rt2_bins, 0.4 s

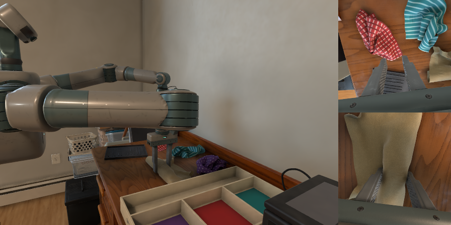R 566 -165 16, 0 0 -100, -100 6 0, 53. L 700 70 152, 0 0 -100, -1 -100 0, 36. Base. Camera 158 -876 423, 52 84 -18, 85 -52 2

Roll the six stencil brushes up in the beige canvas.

0 128 128 128 129 128 128 157 128 128 128 128 128 128 183 128 128 128
